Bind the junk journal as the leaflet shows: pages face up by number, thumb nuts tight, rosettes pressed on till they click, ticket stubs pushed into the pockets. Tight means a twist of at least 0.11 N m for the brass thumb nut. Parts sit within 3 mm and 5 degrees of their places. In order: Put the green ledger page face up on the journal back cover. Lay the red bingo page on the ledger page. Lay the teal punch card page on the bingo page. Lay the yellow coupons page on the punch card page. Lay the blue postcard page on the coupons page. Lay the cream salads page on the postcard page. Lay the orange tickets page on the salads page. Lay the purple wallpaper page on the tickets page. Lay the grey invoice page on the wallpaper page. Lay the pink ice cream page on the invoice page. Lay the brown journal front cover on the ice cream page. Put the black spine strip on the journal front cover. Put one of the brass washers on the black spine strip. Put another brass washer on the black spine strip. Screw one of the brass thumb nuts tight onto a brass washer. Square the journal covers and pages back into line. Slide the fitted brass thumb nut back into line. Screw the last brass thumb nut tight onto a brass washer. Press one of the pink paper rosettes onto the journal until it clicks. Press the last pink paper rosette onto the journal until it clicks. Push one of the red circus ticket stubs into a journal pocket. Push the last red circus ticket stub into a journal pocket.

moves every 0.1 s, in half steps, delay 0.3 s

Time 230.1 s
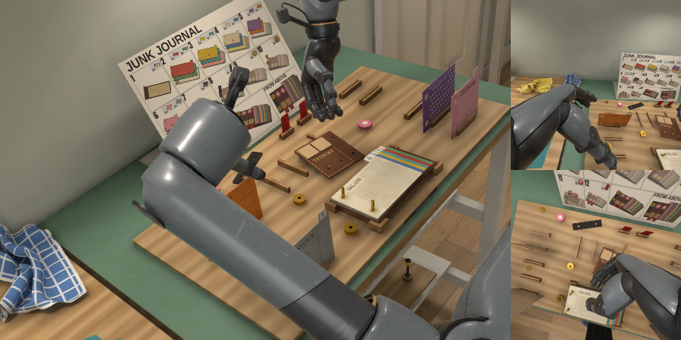C537 R512653488518560422462577550024t517527623i525567624m506567624r486567621e596610544 L470624412536579550589487456096t517513622i529394623m506393625r482393621e534636337

R447498461520496530500
R447498461520498530500t500498500i500501500m500501500r500501500
R447498461522498529500
R448498460522498529500i500501500m500502500r500501500
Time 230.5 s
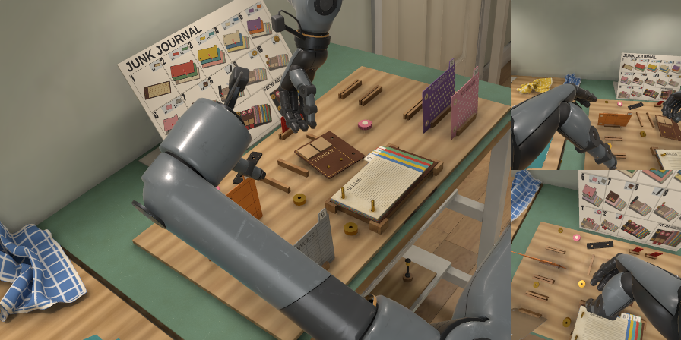C537 R500653480506574433445558560026t517526623i525568624m506568624r485568621e589606538 L470624412536579550589487456096t517513622i529394623m506393625r482393621e534636337

R448498460522498529500i500501500m500501500r500501500
R450500462521496527500i500501500m500501500r500501500
R453502464518496526500
R457508469517498525500
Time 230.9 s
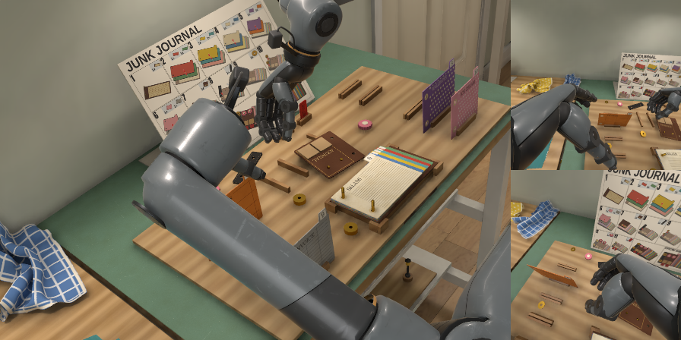C537 R488653472491584446434535566029t517524623i526569624m506569624r485569621e582602530 L470624412536579550589487456096t517513622i529394623m506393625r482393621e534636337

R466518475514500520500
R475526481510500515500i500499500m500499500r500499500
R482532488507500510500t500503500i500498500
R489534491t500501500m500498500r500498500
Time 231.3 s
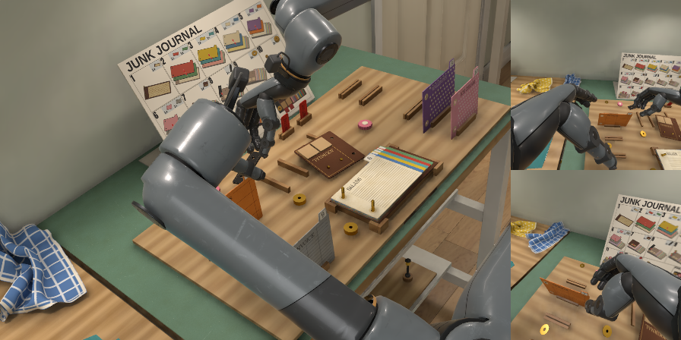C537 R476655465475587458427512568029t517524623i526570624m506570624r485570621e577600522 L470624412536579550589487456096t517513622i529394623m506393625r482393621e534636337

R492534488t500504500i500498500
R492532488t501512498i500494499m500496499r500498500
R493532490t500501500i500499500m500499500
R492528488t500505499i500496499m500497500
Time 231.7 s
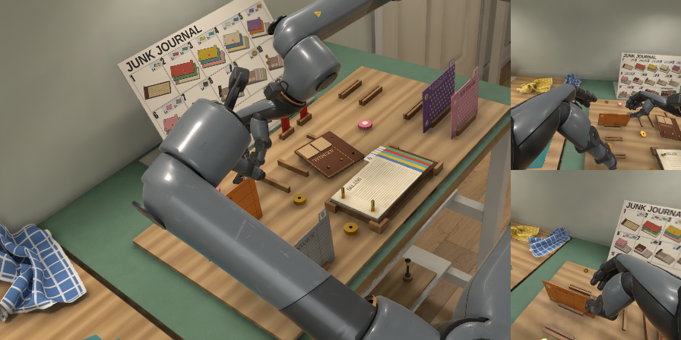C537 R473661462471587461427507568026t517526623i525568624m506569624r485569621e574603518 L470624412536579550589487456096t517513622i529394623m506393625r482393621e534636337

R492522491t499495502i500502501m500500501
R494518492t500496501
R497512495
R499506498
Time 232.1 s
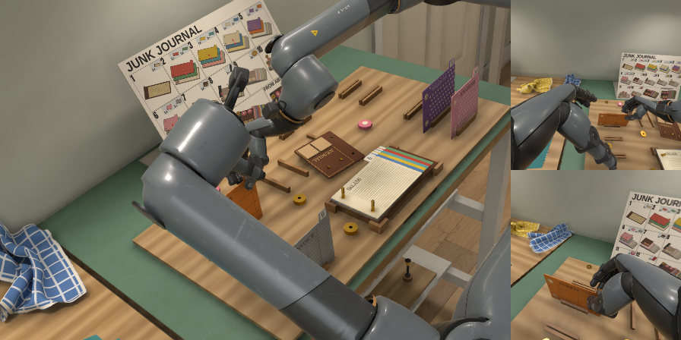C537 R471667460471587461427507568017t517531622i525564624m506566624r486567621e572606515 L470624412536579550589487456096t517513622i529394623m506393625r482393621e534636337

hold
hold
R500500500t500503500i500496500m500497500r500498500
Rt500505500i499494500m500495500r500496500
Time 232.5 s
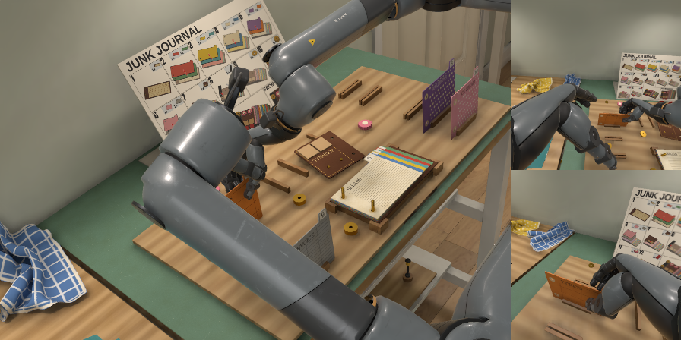C537 R471670459471587461427507568023t517527623i525566625m506566625r486567621e571607514 L470624412536579550589487456096t517513622i529394623m506393625r482393621e534636337

Ri499494500m500494500r500496500
Rt500504500i499494500m500494500r500496500
Rt500504500i499494500m500494500r500496500
Rt500504500i499493499m500494499r500495500
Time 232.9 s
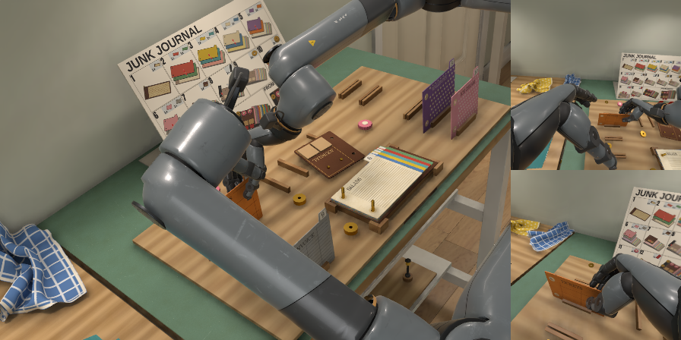C537 R471670459471587461427507568014t517531623i525561625m506562625r486564621e571607514 L470624412536579550589487456096t517513622i529394623m506393625r482393621e534636337

Rt500504500i499493499m500494499r500495500
Rt500504500m500495500r500495500
Rt500504500r500495500
Rt500501500i500499500m500501500r501494500
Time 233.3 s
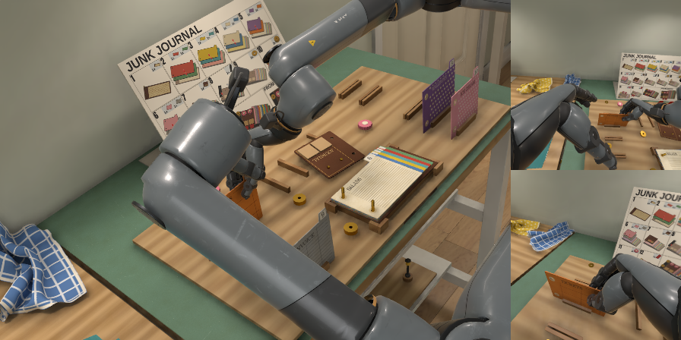C537 R471670459471587461427507568002t517535623i524554625m506554624r486559621e571607514 L470624412536579550589487456096t517513622i529394623m506393625r482393621e534636337

Rt501515495i499492497m500497498r501492500
Rt504528486i499484492m500492495
Rt506537479i498478488m500489494r500494497
Rr501491496
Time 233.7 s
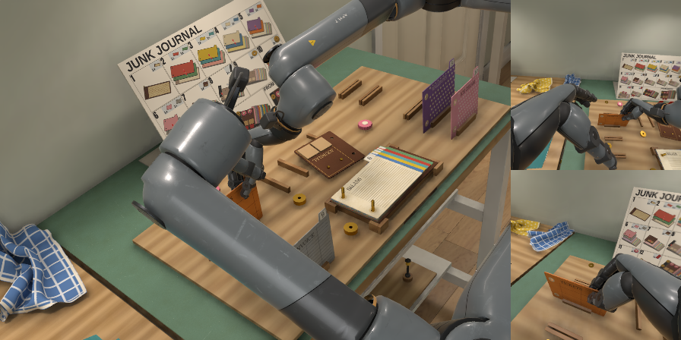C537 R471670459471587461427507568000t517537624i524552625m506553624r487552621e571607514 L470624412536579550589487456096t517513622i529394623m506393625r482393621e534636337

Ri498478488
Rr501492496
hold
Rr501492496
R502496499
R502494499
R500486500
R501478502
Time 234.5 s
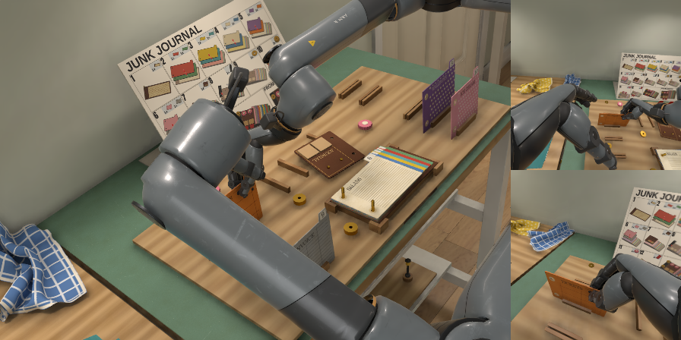C537 R471670459471587461427506568000t517539623i524551624m506552624r487551621e571607514 L470624412536579550589487456096t517513622i529394623m506393625r482393621e534636337

R501466502
R501456502
R501446502
R501444502
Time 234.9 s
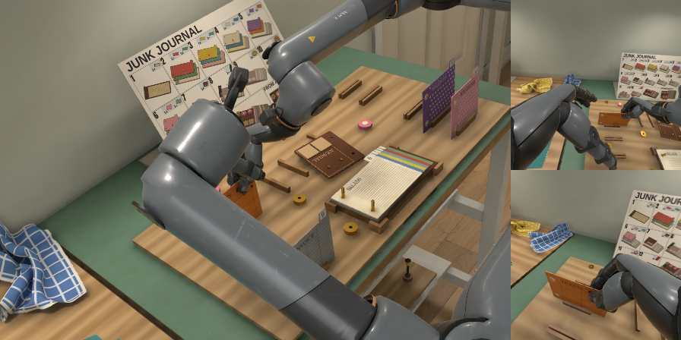C537 R471666459471587461427506568000t517539623i524551624m506551624r487551621e572605514 L470624412536579550589487456096t517513622i529394623m506393625r482393621e534636337

R506442505498500497500
R513444515494500492500
R521454527491502487500
R529464536489502484500
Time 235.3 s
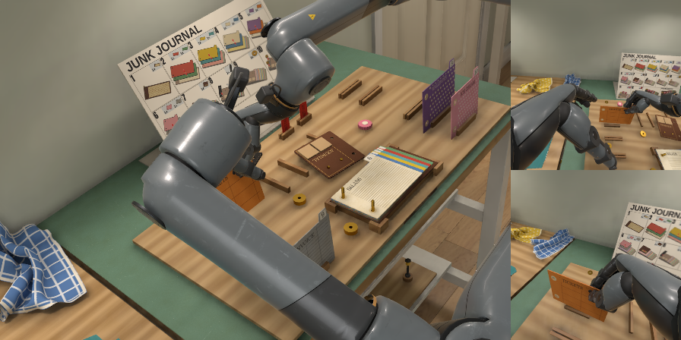C537 R471655459471587460427507568000t517540622i524551624m506551623r487549621e573600515 L470624412536579550589487456096t517513622i529394623m506393625r482393621e534636337

R538474544484502480500
R543484548481504476500
R544490547480504475500
R545494542481502472500
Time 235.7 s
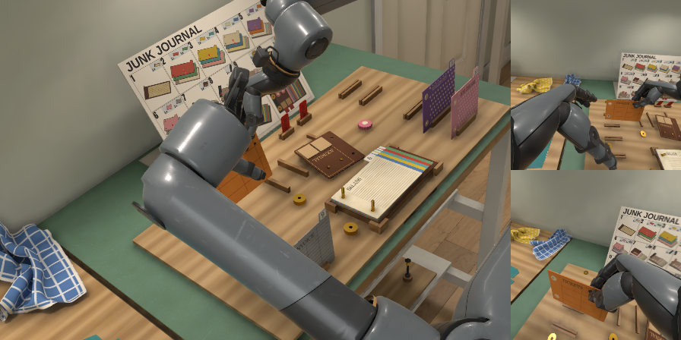C537 R476645465480587454429519568000t517540622i524551624m506551623r487549621e578598522 L470624412536579550589487456096t517513622i529394623m506393625r482393621e534636337

R547498533481502472500
R547504526479504473500
R548508520478504471500
R547512516480504470500e515514521
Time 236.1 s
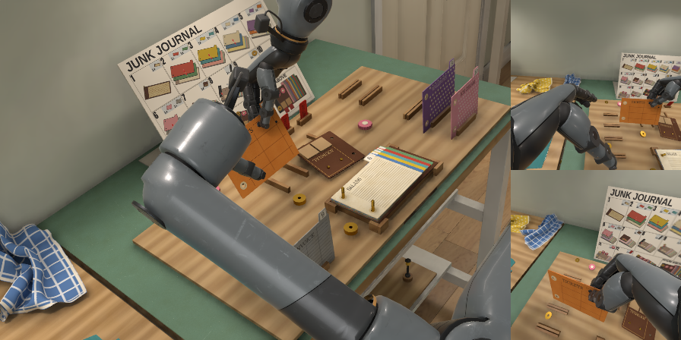C537 R487643474494582443437542565000t517540622i524551624m506551623r487549621e583601530 L470624412536579550589487456096t517513622i529394623m506393625r482393621e534637337

R546512514480504470500
R547514512478504471500
R548516510478502471500
R548514513480502470500
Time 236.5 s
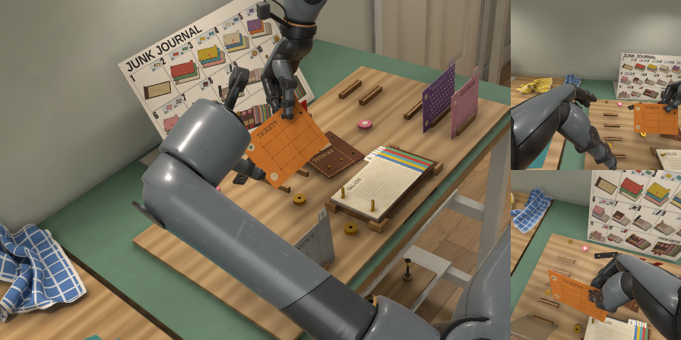C537 R498645478508571431450563559000t517540622i524551624m506551623r487549621e587604536 L470624412536579550589487456096t517513622i529394623m506393625r482393621e534636337

R550514512480504470500t506534481i498476487m500492496
R548514510478504471500
R550514512478504471500
R550514512478502471500
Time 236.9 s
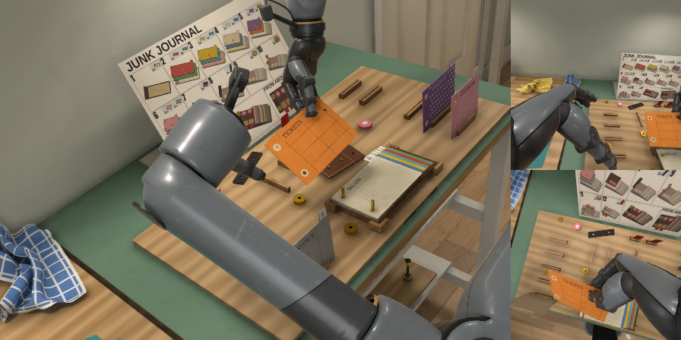C537 R509647480520556420467581549000t517540622i524551624m506551623r487549621e590610540 L470624412536579550589487456096t517513622i529394623m506393625r482393621e534636337

R550516512478502471500
R547518509479504473500
R543522507483504475500
R537528504486502480500
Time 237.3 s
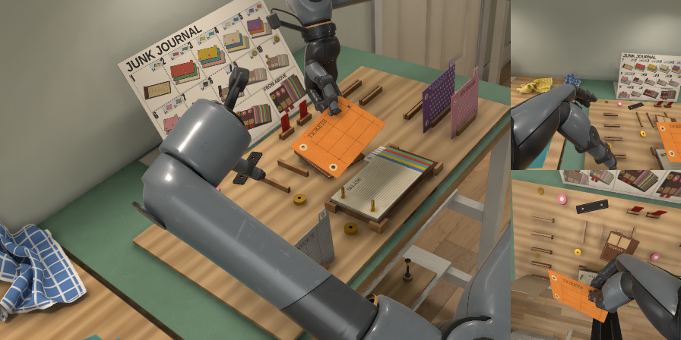C537 R520650482527537411487593535000t517540622i524552624m506551624r487549621e595617544 L470624412536579550589487456096t517513622i529394623m506393625r482393621e534636337

R529536500490500485500
R522544497493500490500
R515548494
R510550493
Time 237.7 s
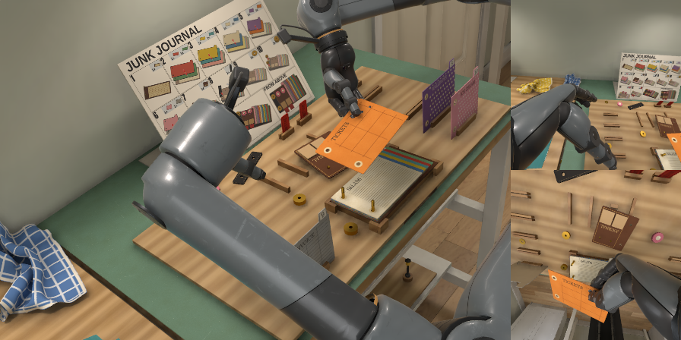C537 R529655483530522407503597524000t517540622i524552624m506551624r487549621e600623546 L470624412536579550589487456096t517513622i529394623m506393625r482393621e534636337

R507544493
R505536494
R503526498e501504502
R502518499
